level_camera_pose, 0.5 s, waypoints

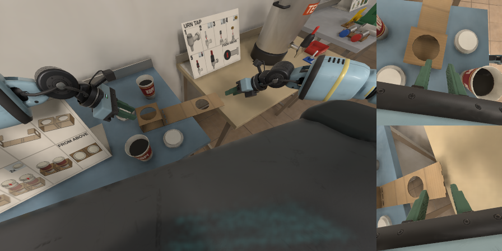R 212 444 454, -50 78 38, 85 37 37, 44. L -215 384 286, 49 85 20, 37 0 -93, 30. Base. Head -19 59. Camera 522, 0 86 52, 100 0 0
R553611363450578538585537537044 L446596322549585520537500407030 B500500500 E500500

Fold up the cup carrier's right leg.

R546623370450578538585538536044 L451611324548585520537500407002
